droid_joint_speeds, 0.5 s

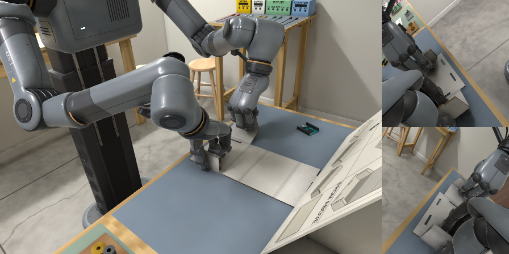R joints 28 17 -19 91 59 -91 -57, 552 -75 18, 0 1 -100, -2 100 1, 19, tips 16 27 124, 25 61 124, 6 64 124, -13 40 66. L joints 32 20 -27 94 53 -94 -46, 549 79 34, 0 22 -98, -2 98 22, 0, tips 16 -32 123, 23 -46 122, 6 -46 123, -14 -43 57. Torso joints 690. Base. Camera 884 -459 418, -60 61 -52, 74 66 -8

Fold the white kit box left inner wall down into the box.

[0.00, 0.00, -0.01, 0.00, -0.01, 0.00, 0.01, 0.79, 0.000, 0.000, 0.000, 0.000, 0.000, 0.000, 0.000, 0.000, 0.000, 0.000, 0.000, 0.000, -0.11, 0.02, 0.25, 0.09, 0.26, 0.06, -0.14, 1.00, -0.008, 0.055, 0.021, 0.002, -0.018, 0.008, 0.000, -0.024, 0.014, 0.000, 0.000, 0.000, 0.000, 0.000, 0.000, -0.002]
